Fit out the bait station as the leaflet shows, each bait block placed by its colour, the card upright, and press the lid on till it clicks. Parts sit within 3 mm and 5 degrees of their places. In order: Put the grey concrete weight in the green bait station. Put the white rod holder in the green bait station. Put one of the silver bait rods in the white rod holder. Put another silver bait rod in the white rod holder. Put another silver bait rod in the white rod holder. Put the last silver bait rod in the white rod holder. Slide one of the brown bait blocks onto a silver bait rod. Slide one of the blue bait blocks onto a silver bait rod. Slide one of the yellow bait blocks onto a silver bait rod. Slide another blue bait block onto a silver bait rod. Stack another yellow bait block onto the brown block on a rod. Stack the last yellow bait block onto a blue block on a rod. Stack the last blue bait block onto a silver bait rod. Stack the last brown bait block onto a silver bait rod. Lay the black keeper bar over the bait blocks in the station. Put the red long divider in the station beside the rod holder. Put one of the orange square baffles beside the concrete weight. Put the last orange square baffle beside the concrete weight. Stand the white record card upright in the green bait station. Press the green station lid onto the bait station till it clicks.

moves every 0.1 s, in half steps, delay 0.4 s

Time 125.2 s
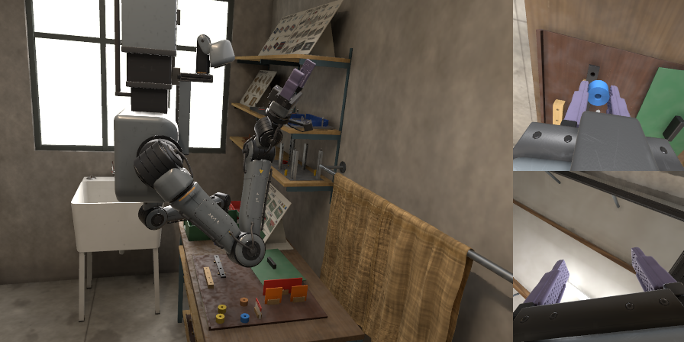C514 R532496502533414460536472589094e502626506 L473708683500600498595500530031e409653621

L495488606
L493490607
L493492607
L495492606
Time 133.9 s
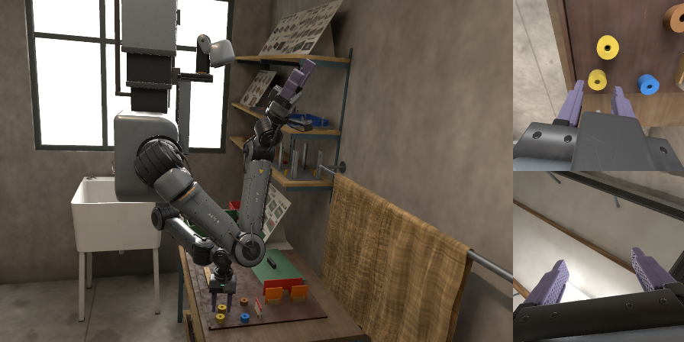C514 R532496502533414460536472589094e502626506 L485719562500600499600500505043e419653618

L501512501
hold
L500500500
L500500500500500500460
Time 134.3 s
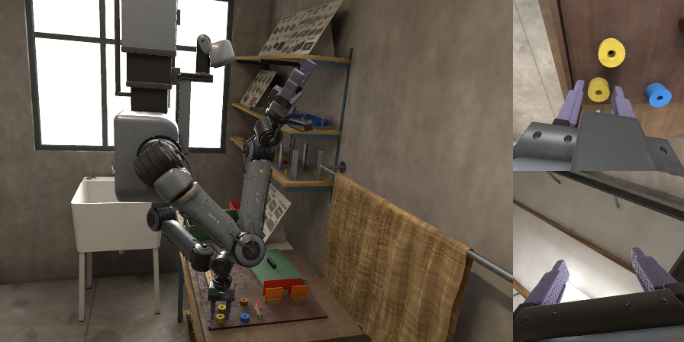C514 R532496502533414460536472589094e502626506 L485726561500600499600500504043e417653614

L500500500500500500460
L500500500500500500460
hold
L500500500500500500460
hold
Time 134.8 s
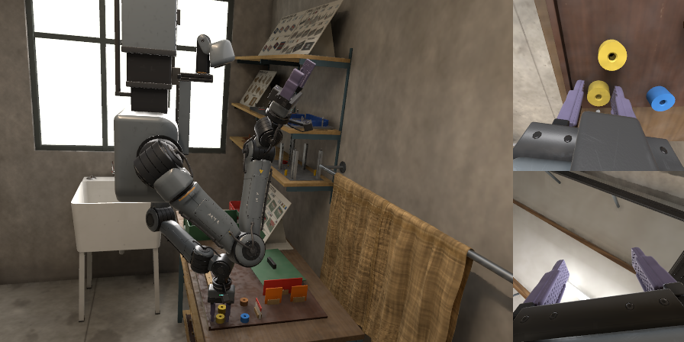C514 R532496502533414460536472589094e502626506 L485728562500600499600500504043e416653614

hold
hold
hold
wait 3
L501500499
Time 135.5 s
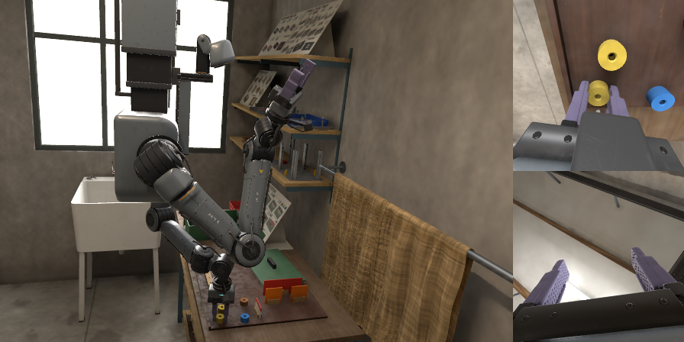C514 R532496502533414460536472589094e502626506 L485728562500600499600500504030e416653614

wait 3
L501476501
L501452507
L506448538
L507454572
L507468595
